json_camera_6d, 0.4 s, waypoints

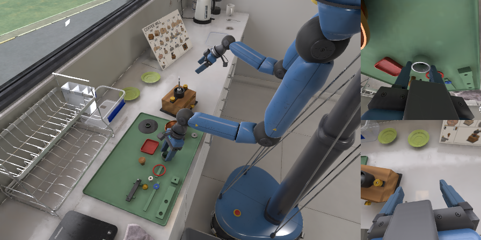R 114 -323 1345, -65 43 63, 20 -70 69, 94. L -65 158 1037, -38 76 53, 41 65 -64, 48. Base. Camera 1737, 1 -70 -71
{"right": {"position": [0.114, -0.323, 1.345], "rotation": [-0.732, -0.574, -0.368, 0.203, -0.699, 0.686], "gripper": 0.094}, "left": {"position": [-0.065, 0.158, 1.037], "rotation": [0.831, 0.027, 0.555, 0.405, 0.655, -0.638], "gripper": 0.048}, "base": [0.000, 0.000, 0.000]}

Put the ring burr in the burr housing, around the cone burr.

{"right": {"position": [0.114, -0.323, 1.345], "rotation": [-0.732, -0.574, -0.368, 0.203, -0.699, 0.686], "gripper": 0.094}, "left": {"position": [-0.065, 0.153, 1.033], "rotation": [0.831, 0.027, 0.555, 0.405, 0.655, -0.638], "gripper": 0.037}, "base": [0.000, 0.000, 0.000]}
